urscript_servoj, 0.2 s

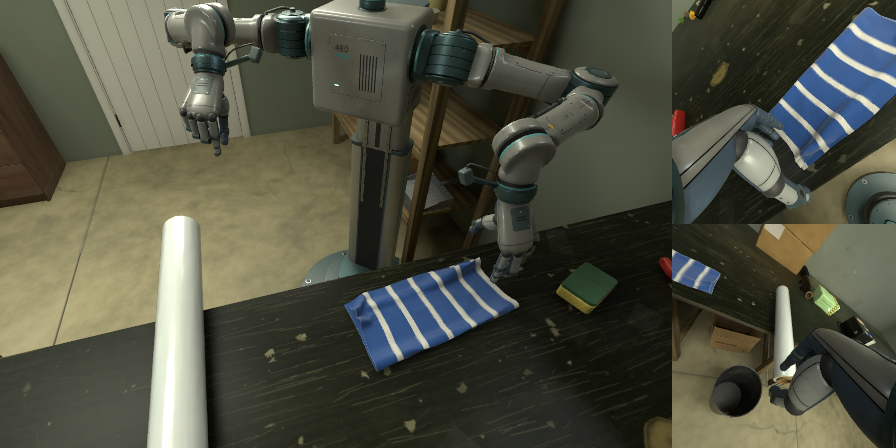R joints 91 71 106 131 -77 -88 67, 467 -148 1016, 0 1 -100, 94 35 0, 11, tips 15 26 122, 15 68 123, 6 36 87, -8 31 78, -18 32 70. L joints 117 106 62 125 -77 -105 97, 381 406 880, -28 -26 -92, -68 -63 38, 86, tips 15 5 123, 20 -101 120, 4 -92 123, -13 -85 123, -28 -77 106. Torso joints 766. Camera 950 369 1410, -65 -34 -68, -46 89 0
servoj([1.5934, 1.2433, 1.8435, 2.2851, -1.3388, -1.5325, 1.1771]) # right
rq_move(225) # right
set_thumb([0.015, 0.026, 0.122]) # right
set_index([0.015, 0.068, 0.123]) # right
set_middle([0.006, 0.036, 0.087]) # right
set_ring([-0.008, 0.031, 0.078]) # right
set_little([-0.018, 0.032, 0.070]) # right
servoj([2.0478, 1.8480, 1.0891, 2.1852, -1.3379, -1.8315, 1.6885]) # left
rq_move(19) # left
set_thumb([0.015, 0.005, 0.123]) # left
set_index([0.020, -0.101, 0.120]) # left
set_middle([0.004, -0.092, 0.123]) # left
set_ring([-0.013, -0.085, 0.123]) # left
set_little([-0.028, -0.077, 0.106]) # left
set_torso([0.766])

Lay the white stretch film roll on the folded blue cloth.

rq_move(226) # right
set_thumb([0.015, 0.027, 0.122]) # right
set_ring([-0.008, 0.031, 0.077]) # right
rq_move(0) # left
set_thumb([0.015, 0.010, 0.122]) # left
set_index([0.021, -0.103, 0.119]) # left
set_middle([0.004, -0.105, 0.122]) # left
set_ring([-0.012, -0.102, 0.120]) # left
set_little([-0.029, -0.100, 0.100]) # left
